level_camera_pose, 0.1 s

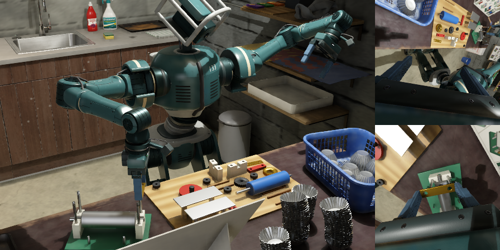R -134 687 1075, 0 100 0, -2 0 -100, 76. L 478 505 1625, -51 79 -35, -72 -61 -32, 110. Base. Camera 851, 0 42 91, 100 0 0
R467672519500600500498500400076 L620626656449579465428439468110 B500500500

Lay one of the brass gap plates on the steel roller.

R466673517501600500499500400066
